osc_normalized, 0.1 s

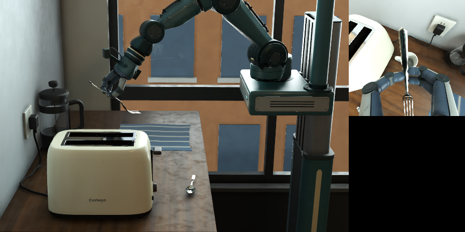R 584 297 244, 57 22 -79, 44 -90 6, 4, tips 0 -11 107, 10 7 108, -10 7 109. Camera 401 1898 724, -1 -95 -32, -100 1 1

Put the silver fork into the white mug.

[0.086, 0.026, 0.005, 0.054, -0.092, -0.006, 1.00, 0.000, 0.000, 0.000, 0.000, 0.000, 0.000, 0.000, 0.000, 0.000]
